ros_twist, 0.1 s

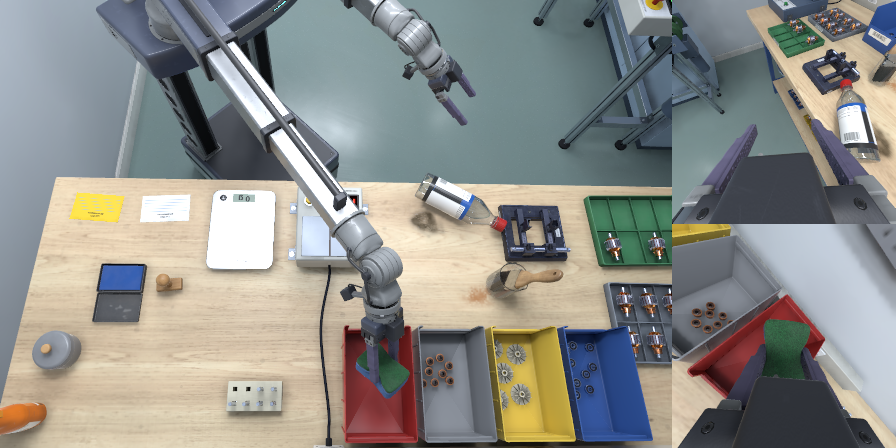R 983 -407 180, 56 -42 -71, -14 -90 42, 47. L 704 203 188, 66 31 -68, 43 -90 0, 80. Camera 909 -525 1104, -22 27 -94, 71 71 4

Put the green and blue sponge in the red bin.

right_twist: {linear: {x: 0.007, y: 0.001, z: 0.002}, angular: {x: -0.01, y: -0.01, z: -0.06}}
right_gripper: {position: 0.046}
left_twist: {linear: {x: 0.000, y: 0.000, z: 0.000}, angular: {x: 0.00, y: 0.00, z: 0.00}}
left_gripper: {position: 0.080}
